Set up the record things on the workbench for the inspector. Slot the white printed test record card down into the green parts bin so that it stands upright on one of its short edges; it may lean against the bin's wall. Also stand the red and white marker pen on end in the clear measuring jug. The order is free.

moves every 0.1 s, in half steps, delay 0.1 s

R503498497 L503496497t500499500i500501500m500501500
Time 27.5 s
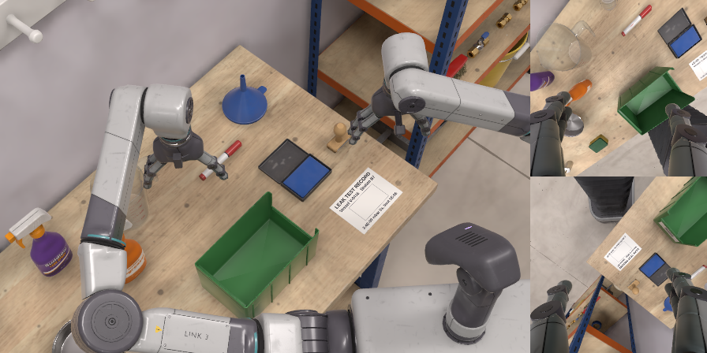C560 R552830462500600500400500494126t500425646i512574647m488574647e638810440 L450831438500600500600500505126t500575645i512426647m488426647e428794348

L503500500t500494500i500506500m500506500
L503506503500502500500t500488500i500512500m500512500
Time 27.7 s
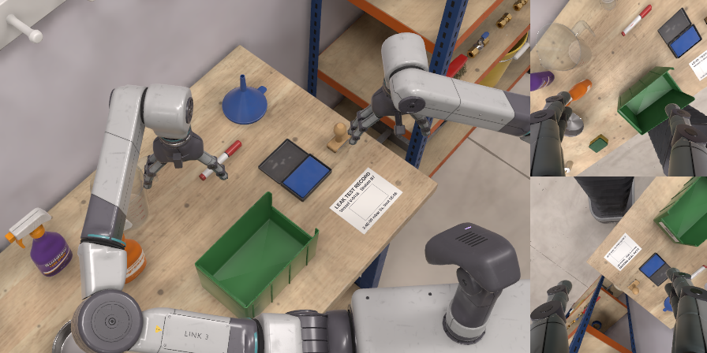C560 R552830462500600500400500494126t500425646i512574647m488574647e638810440 L450831438500600500600500505126t500573646i512428647m488428647e428794349

L502516511500504500500t500488500i500512500m500512500
L502528520500508500500t500490500i500511500m500511500
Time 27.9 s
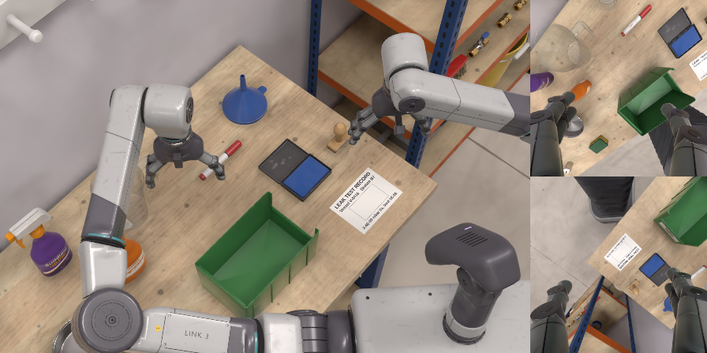C560 R552830462500600500400500494126t500425646i512574647m488574647e638810440 L450833439500600500600500504110t500565646i512437647m488437647e428794349

L503536524500508500500t500493500i500511500m500511500
L503538527501510501500t500495500i500511500m500511500
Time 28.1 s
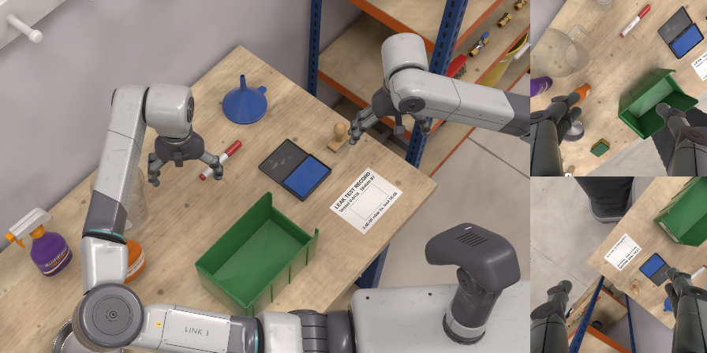C560 R552830462500600500400500494126t500425646i512574647m488574647e638810440 L450837442500600499600500501100t500560646i512443647m488443647e428793352

L503536527501510501500t500495500i500511500m500511500
L503538527503510500500t500494500i500511500m500511500
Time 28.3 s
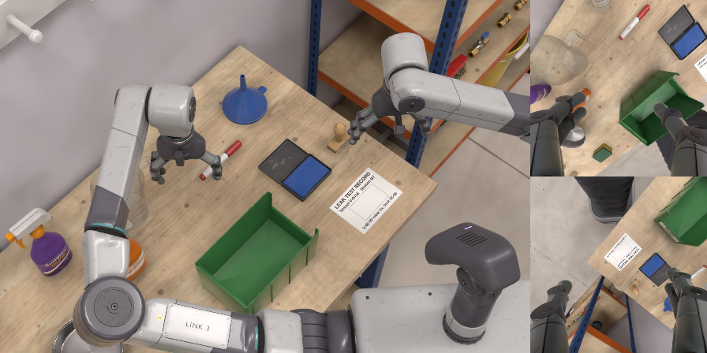C560 R552830462500600500400500495126t500425646i512574647m488574647e638810440 L450842445500600499600500497090t500557646i512449647m488449647e429793354

L503540527501510499500t500493500i500511500m500511500
L503538527500510500500t500492500i500511500m500511500
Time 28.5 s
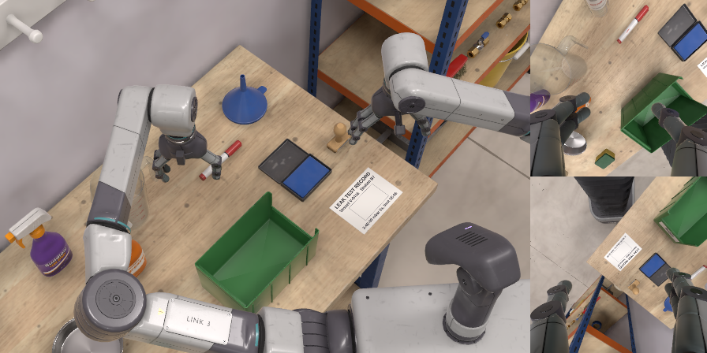C560 R552830462500600500400500494126t500425646i512574647m488574647e638810440 L450846448500600500600500493080t500553646i512456647m488456647e429792357

L504538529500508500500t500491500i500512500m500512500
L504538529501508501500t500491500i500512500m500512500
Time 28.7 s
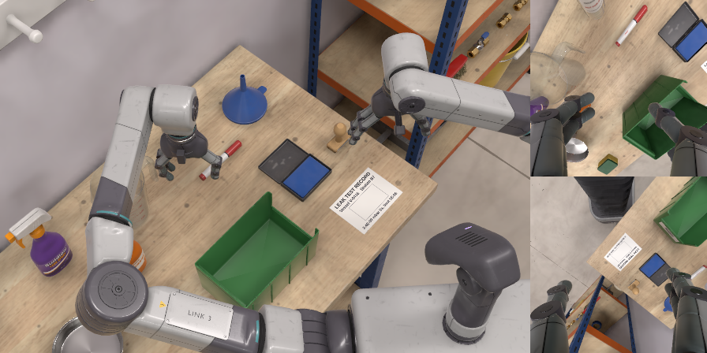C560 R552830462500600500400500494126t500425646i512574647m488574647e638810440 L450851452500600499599500490069t500548646i512462647m488462647e430791360

L503538527503510500500t500491500i500512500m500512500
L501538528503510500500t500491500i500511500m500511500
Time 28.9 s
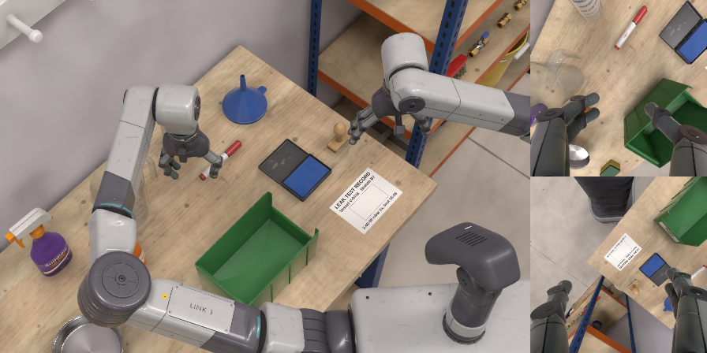C560 R552830462500600500400500494126t500425646i512574647m488574647e638810440 L450855455500600499599500486057t500543646i512469647m488469647e430791363

L501538528500510500500t500489500i500506500m500506500
L503538527500510500500t500488500i500505500m500505500
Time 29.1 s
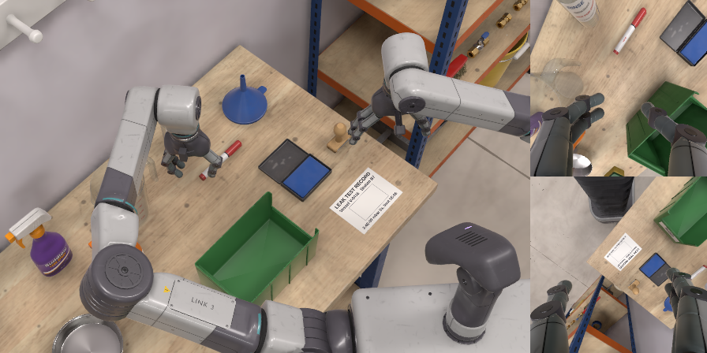C560 R552830462500600500400500494126t500425646i512574647m488574647e638810440 L450860458500600499598500483045t500537646i512475647m488475647e431791367

L503538527503510500500t500487500
L503540527503510500500t500496499i500505499m500505499
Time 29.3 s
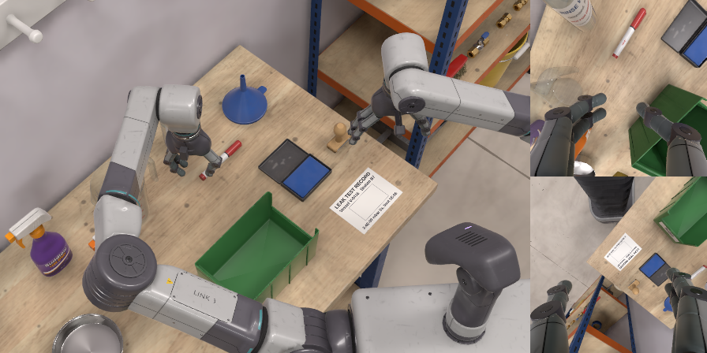C560 R552830462500600500400500494126t500425646i512574647m488574647e638810440 L450865462500600499598500479036t500530646i512476647m488476647e432791370

L503538527500508500500t500489496i500510497m500510497
L504538529500508500500t500497499i500501499m500501499
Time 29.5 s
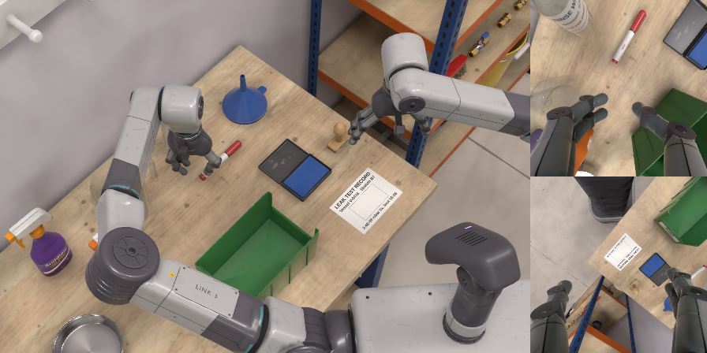C560 R552830462500600500400500495126t500425646i512574647m488574647e638810440 L450869465500600499597500476029t500526645i512480646m488480646e433791374

L503538530503510500500i500497501m500497501
L501538528503510500500t500501502
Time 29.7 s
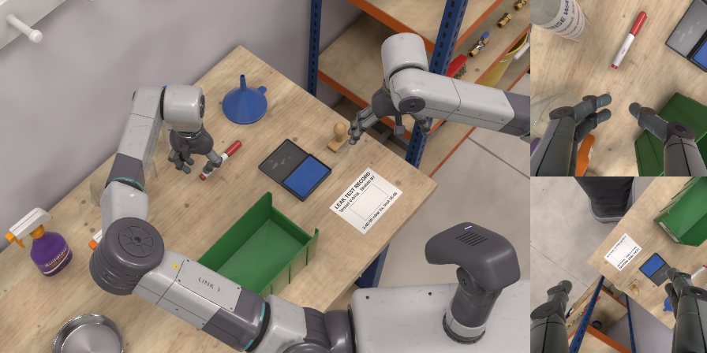C560 R552830462500600500400500494126t500425646i512574647m488574647e638810440 L450874468500600499596500472026t500523644i512480646m488480646e434792378

L503538527501510501500i500497501m500497501
L503538527500510500500
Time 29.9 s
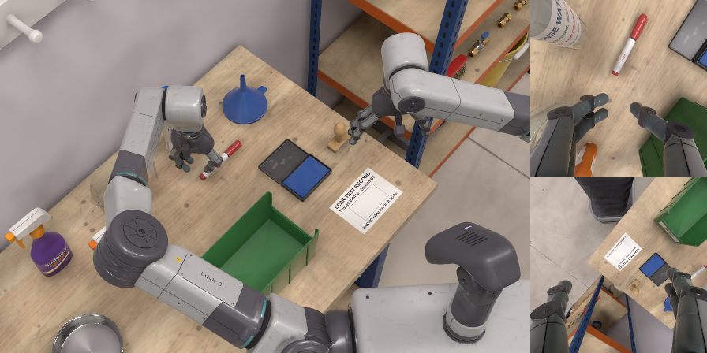C560 R552830462500600500400500495126t500425646i512574647m488574647e638810440 L450878471500600500595500469029t500524645i512478647m488478647e436793382

L503536527500510500500
L501534526503508500500
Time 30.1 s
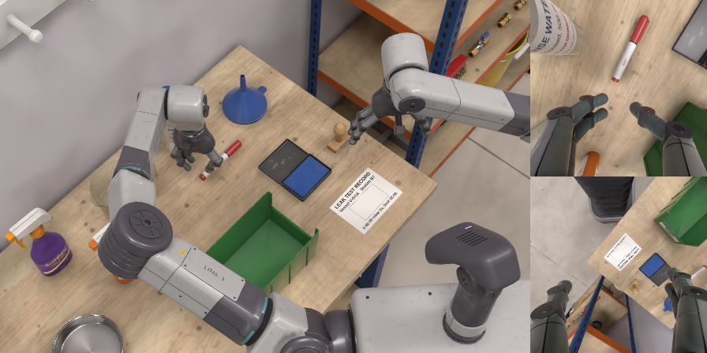C560 R552830462500600500400500494126t500425646i512574647m488574647e638810440 L450882475500600499594500465029t500524646i512477647m488477647e437794386

L502528520503506500500
L502518511500504500500
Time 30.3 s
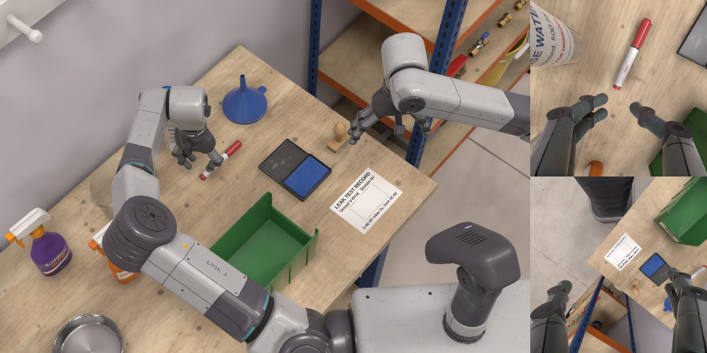C560 R552830462500600500400500495126t500425646i512574647m488574647e638810440 L450886477500600500593500463029t500524646i512477647m488477647e438795389

L502508506500504500500
hold
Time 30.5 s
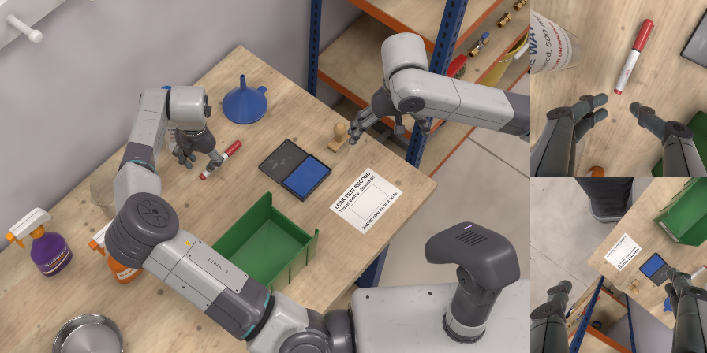C560 R552830462500600500400500494126t500425646i512574647m488574647e638810440 L450888478500600499592500462029t500524646i512477647m488477647e439796390

hold
hold
hold
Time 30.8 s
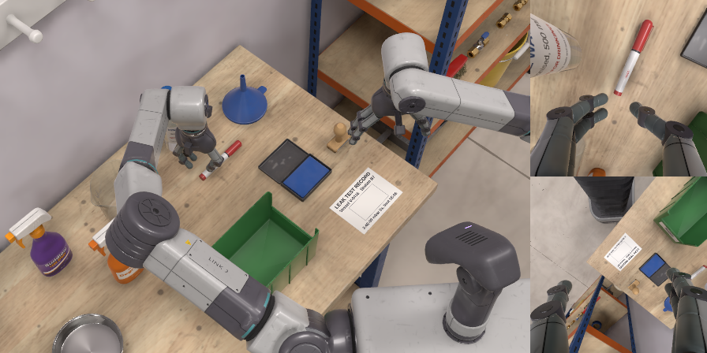C560 R552830462500600500400500495126t500425646i512574647m488574647e638810440 L450888478500600500592500462029t500524646i512477647m488477647e439796390

hold
L504494496
L503492495
hold
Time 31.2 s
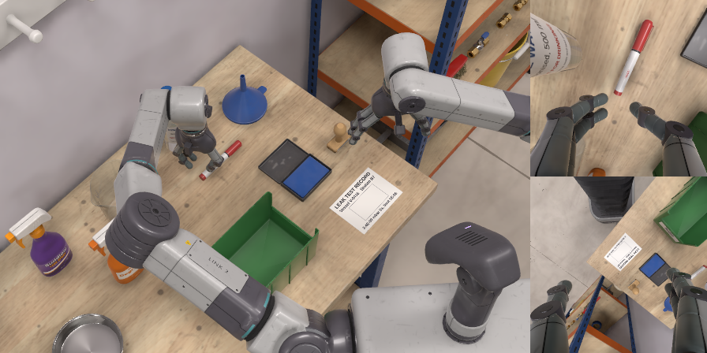C560 R552830462500600500400500495126t500425646i512574647m488574647e638810440 L450888478500600500592500462029t500524646i512477647m488477647e439796390

hold
hold
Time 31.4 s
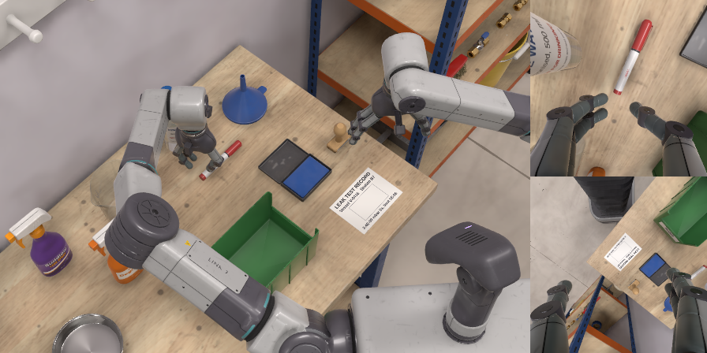C560 R552830462500600500400500495126t500425646i512574647m488574647e638810440 L450887478500600500592500462029t500524646i512477647m488477647e438796390

L501504499t500498500i500501500m500501500
L501514499t500494498i500504499m500504499
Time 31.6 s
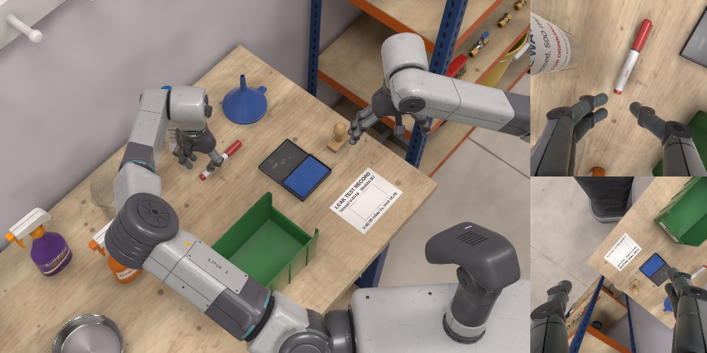C560 R552830462500600500400500494126t500425646i512574647m488574647e638810440 L450888478500600500592500462029t500523646i512477647m488477647e438796390

L503528497t500497500i500502500m500502500
L503538497t500495499i500504499m500504499
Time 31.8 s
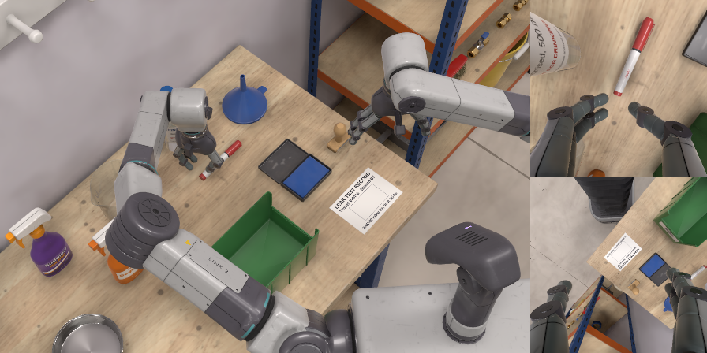C560 R552830462500600500400500494126t500425646i512574647m488574647e638810440 L450891478500600500592500462023t500520645i512480646m488480646e438797391

L501542499t500491497i500507498m500507498
L501542499t500501500i500501500m500501500
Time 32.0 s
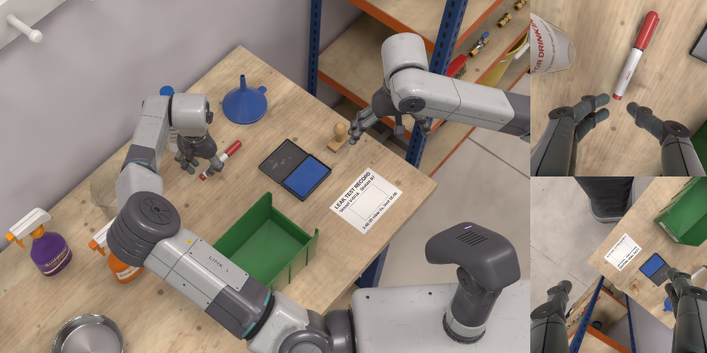C560 R552830462500600500400500495126t500425646i512574647m488574647e638810440 L450896478500600499592500462018t500517644i512482646m488482646e439799392

L501532499i500499501m500499501
L503522497
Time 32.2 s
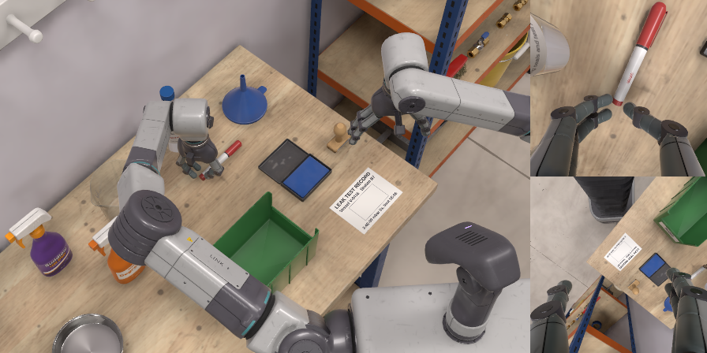C560 R552830462500600500400500494126t500425646i512574647m488574647e638810440 L450900478500600499592500462018t500518644i512482646m488482646e439800394

L503512497
R503496497 L502506496
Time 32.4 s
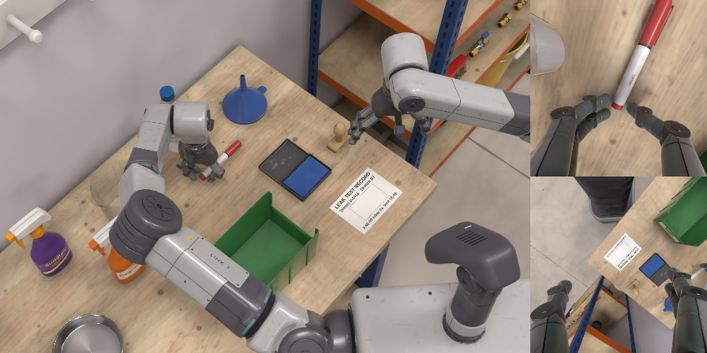C560 R552830462500600500400500494126t500425646i512574647m488574647e638810440 L450902478500600500592500462022t500520645i512481647m488481647e439801394

hold
hold
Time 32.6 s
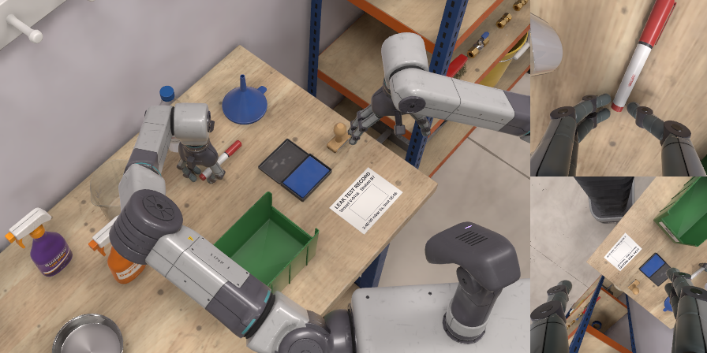C560 R552830462500600500400500495126t500425646i512574647m488574647e638810440 L450902478500600500592500462022t500520645i512481647m488481647e439801394

hold
Lt500496501i500505500m500505500
hold
Lt500496500i500505500m500505500
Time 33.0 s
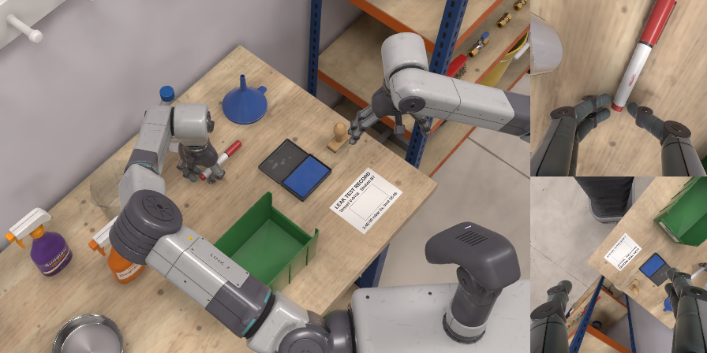C560 R552830462500600500400500495126t500425646i512574647m488574647e638810440 L450902478500600500592500462019t500519646i512483647m488483647e439801394

Lt500499500i500501500m500501500
Lt500495498i500503499m500503499
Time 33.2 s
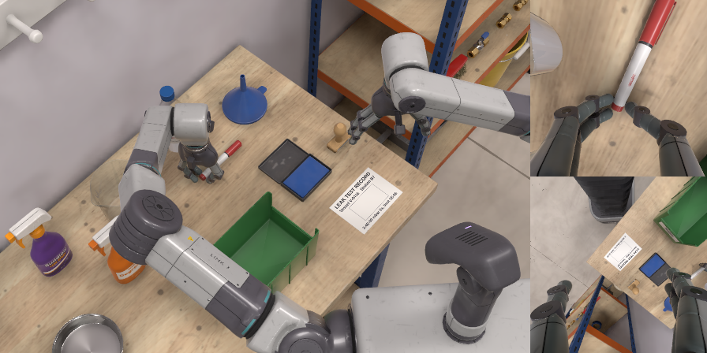C560 R552830462500600500400500495126t500425646i512574647m488574647e638810440 L450902478500600500592500462014t500517646i512486647m488486647e439801394

Li500503499m500503499
hold
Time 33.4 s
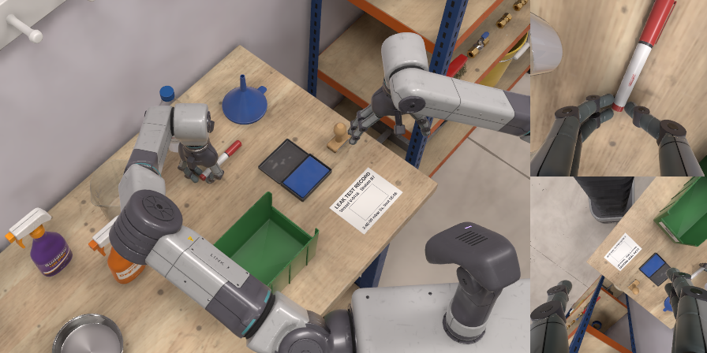C560 R552830462500600500400500495126t500425646i512574647m488574647e638810440 L450902478500600500592500462012t500515645i512486647m488486646e439801394

hold
Li500504499
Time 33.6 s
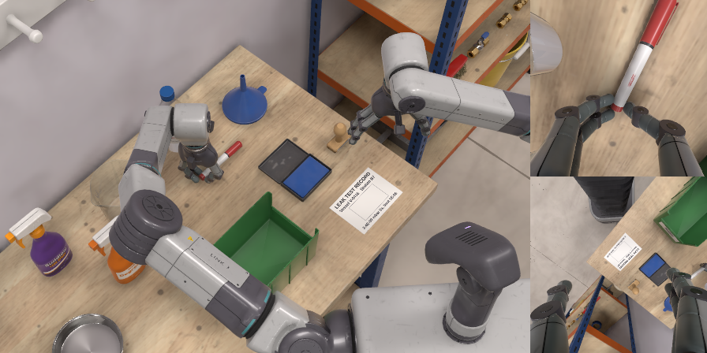C560 R552830462500600500400500495126t500425646i512574647m488574647e638810440 L450902478500600500592500462010t500514645i512486647m488488646e439801394

Lt500498500
hold
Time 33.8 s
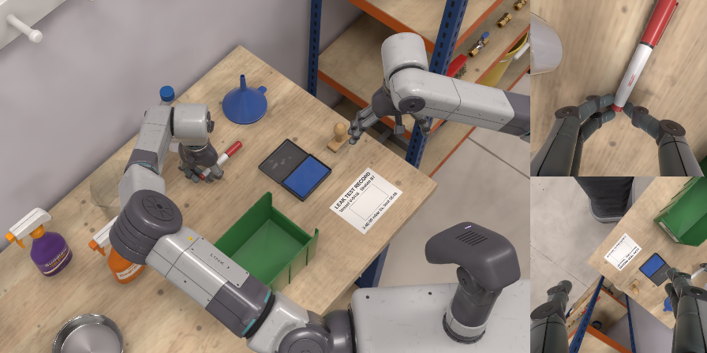C560 R552830462500600500400500494126t500425646i512574647m488574647e638810440 L450902478500600500592500462010t500514645i512486647m488488646e439801394

hold
hold
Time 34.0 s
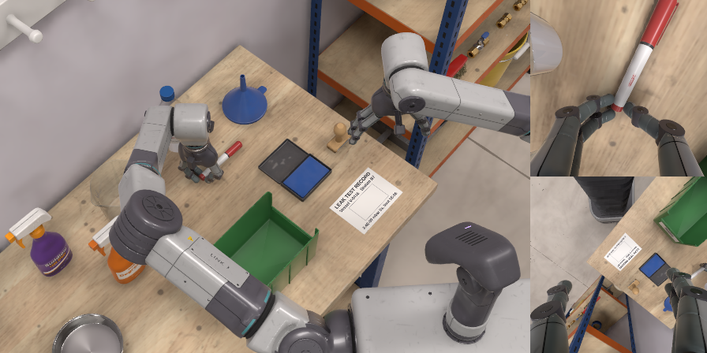C560 R552830462500600500400500494126t500425646i512574647m488574647e638810440 L450902478500600500592500462010t500515645i512486647m488488646e439801394

hold
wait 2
L503490497
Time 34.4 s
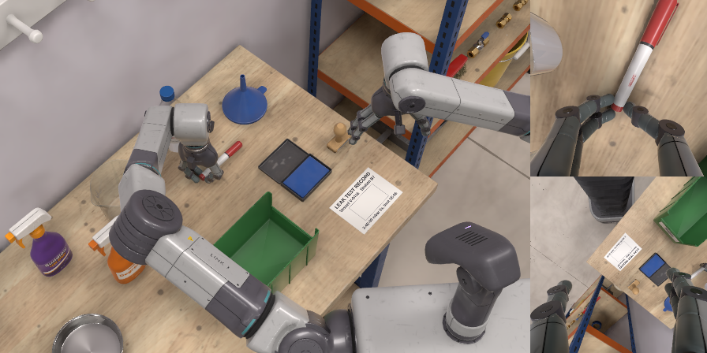C560 R552830462500600500400500494126t500425646i512574647m488574647e638810440 L450902478500600500592500462010t500515645i512486647m488488646e439801394

L503482497499498501500
L501468499496498504500
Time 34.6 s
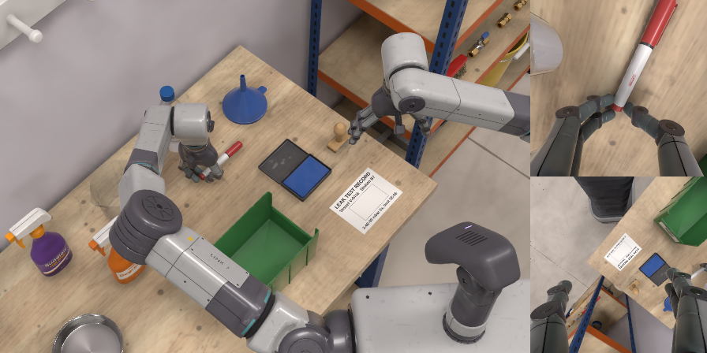C560 R552830462500600500400500495126t500425646i512574647m488574647e638810440 L450901478500600499593500462010t500515645i512486647m488488646e439800394

L501458499494500508500
L503450497492500509500
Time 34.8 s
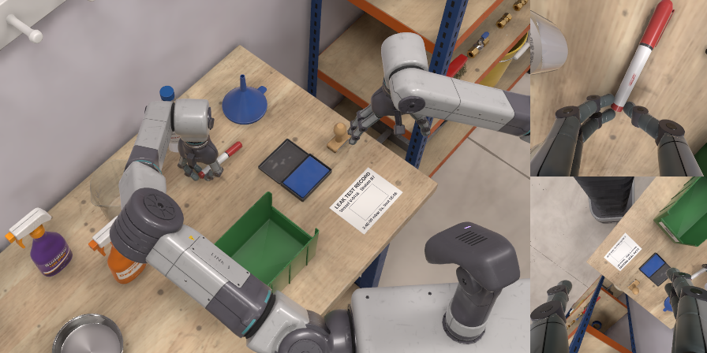C560 R552830462500600500400500495126t500425646i512574647m488574647e638810440 L450897478497600497593501462010t500515645i512486647m488488646e440798394

L503446497490500509500
L500446497488500511500
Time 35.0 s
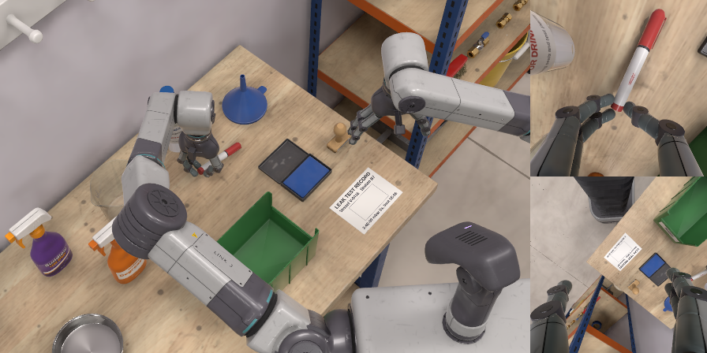C560 R552830462500600500400500495126t500425646i512574647m488574647e638810440 L450892478494600494593503462010t500515645i512486647m488488646e442795395

L500448497487500512500
L502450496487500512500
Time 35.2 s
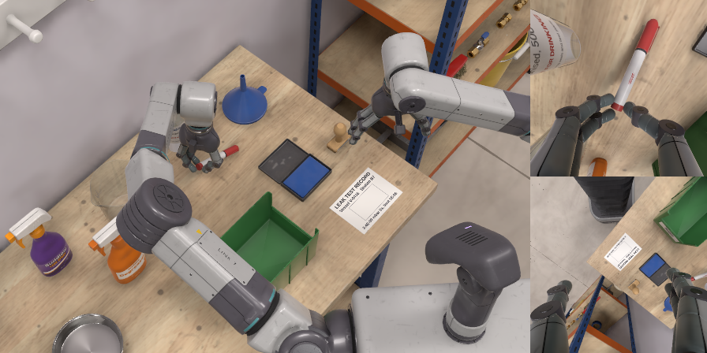C560 R552830462500600500400500495126t500425646i512574647m488574647e638810440 L450887478490599489592505462010t500515645i512486647m488488646e445793397

L500454494487500512500
L500458494488500511500e519494518
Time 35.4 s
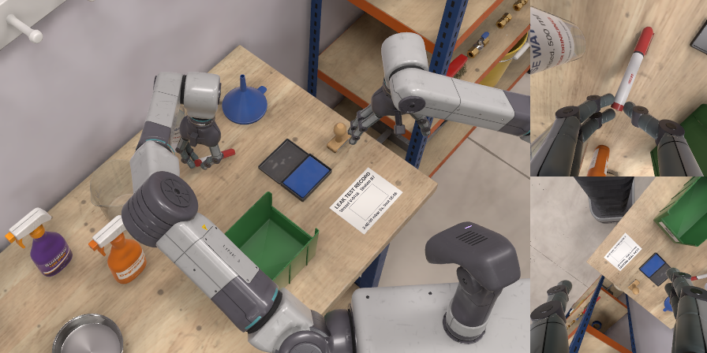C560 R552830462500600500400500495126t500425646i512574647m488574647e638810440 L450882477485598484592507462010t500515645i512486647m488488646e447790398

L500462494488500511500e513504518
L498468494488500511500e512506516
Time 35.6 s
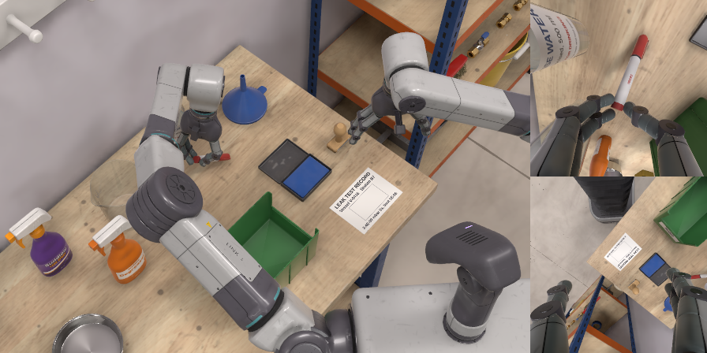C560 R552830462500600500400500495126t500425646i512574647m488574647e638810440 L449878477482596480592509461010t500515645i512486647m488488646e448790399

L500472494490500509500e514504519
L500476494491500508500e513504518
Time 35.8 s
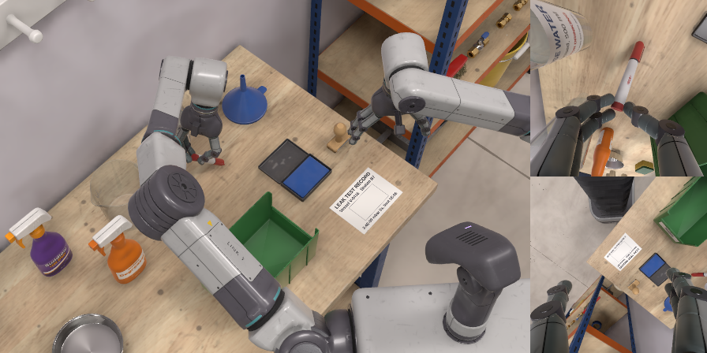C560 R552830462500600500400500494126t500425646i512574647m488574647e638810440 L449876476479595476591511461010t500515645i512486647m488488646e449790401

L500478494491500508500m500501500e512506516
L499482493491500508500e512506516
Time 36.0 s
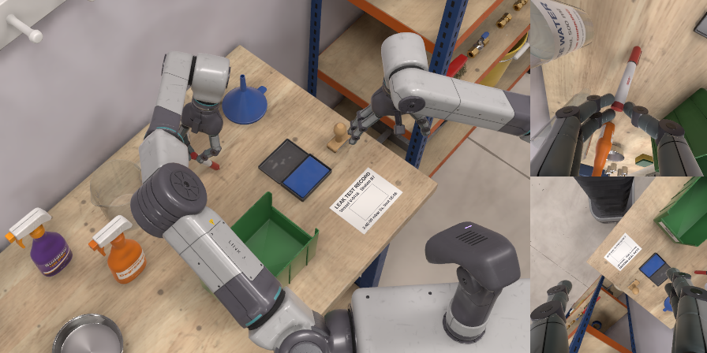C560 R552830462500600500400500494126t500425646i512574647m488574647e638810440 L448874476476593473591512460010t500515645i512486647m488489646e450790402

L498484494492500509500e512506516
L498486494494500508500t500497499
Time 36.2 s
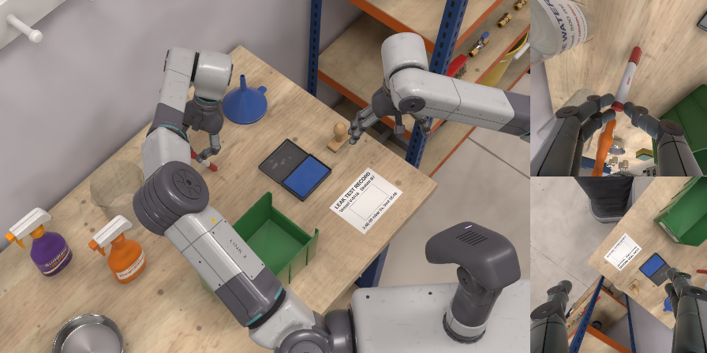C560 R552830462500600500400500494126t500425646i512574647m488574647e638810440 L448872475473592471591514460009t500515645i512486647m488489646e451790403

L500484494494500505500
L500480494494500505500
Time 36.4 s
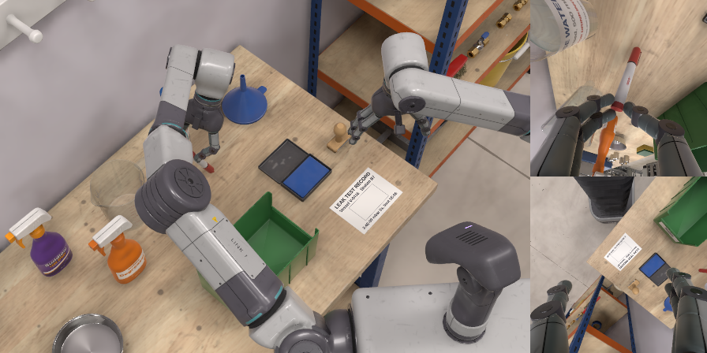C560 R552830462500600500400500494126t500425646i512574647m488574647e638810440 L448871475471590469590515460009t500514645i512486647m488489646e452790403

L499474493494500505500
L499466493496500504500
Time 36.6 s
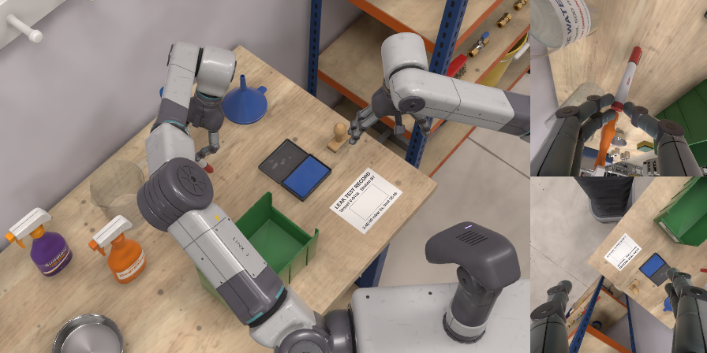C560 R552830462500600500400500494126t500425646i512574647m488574647e638810440 L447869475470589467590516459009t500514645i512486647m488489646e453789404

L499462493497500503500
L500464494
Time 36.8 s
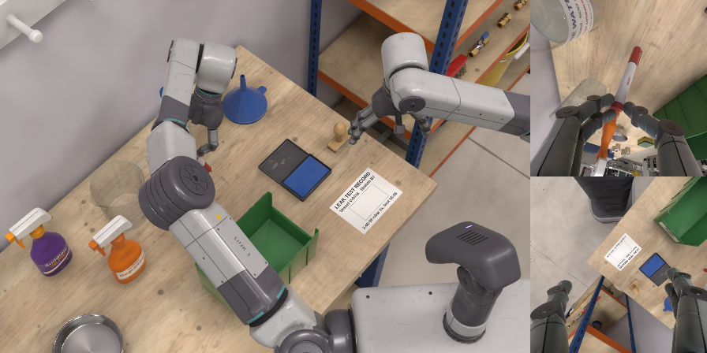C560 R552830462500600500400500495126t500425646i512574647m488574647e638810440 L447865474469589466590516459009t500514645i512486647m488489646e453788403

L502470496
L501482499
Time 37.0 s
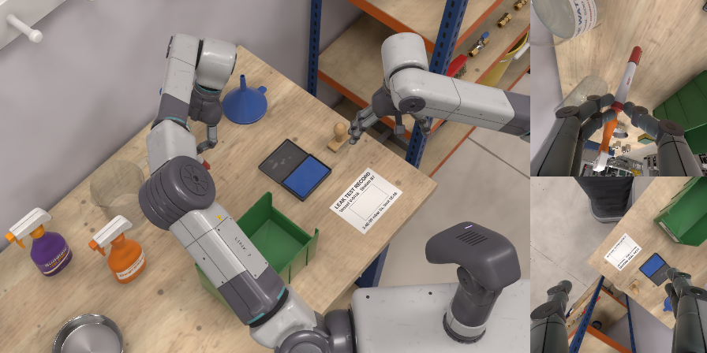C560 R552830462500600500400500495126t500425646i512574647m488574647e638810440 L447862474469588465590516459009t500514645i512486647m488489646e454787403

hold
hold
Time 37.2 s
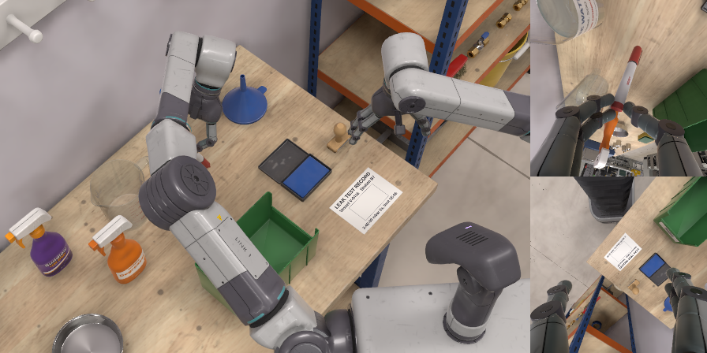C560 R552830462500600500400500495126t500425646i512574647m488574647e638810440 L447862474469588465590516459009t500514645i512486647m488489646e454787403

L503496497
L502494496
L496482493499500501500
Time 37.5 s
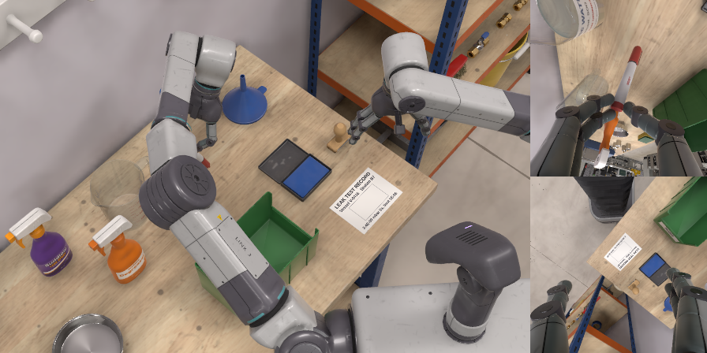C560 R552830462500600500400500495126t500425646i512574647m488574647e638810440 L447862474469588465590516459009t500514645i512486647m488489646e454787403

L485466489497500505500
L473444484494500508500
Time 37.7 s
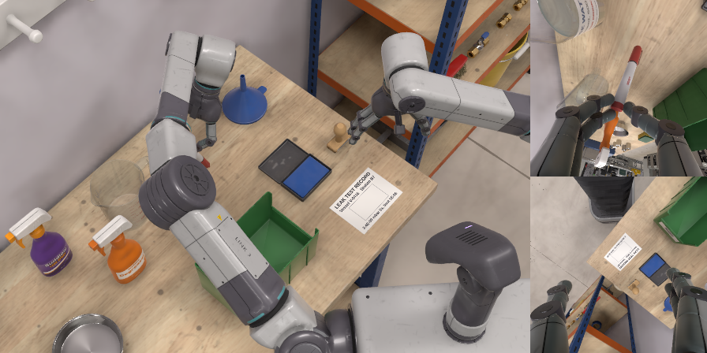C560 R552830462500600500400500494126t500425646i512574647m488574647e638810440 L446860474468588464590516459009t500514645i512486647m488489646e454785402

L462424478492500509500
L453410475491500511500
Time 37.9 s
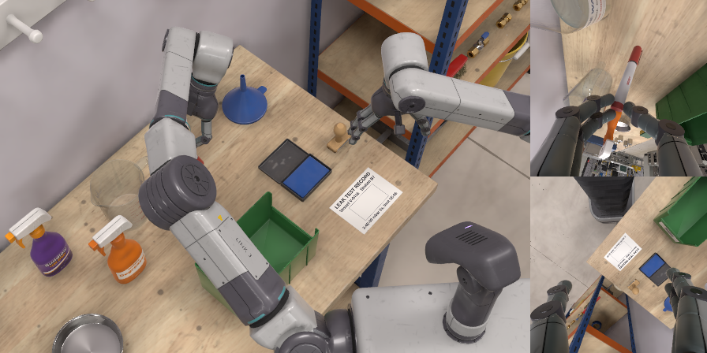C560 R552830462500600500400500494126t500425646i512574647m488574647e638810440 L442853472465586462589518459009t500514645i512486647m488489646e454783400

L451408472489500512500
L444418470491500514500i500504499m500501500
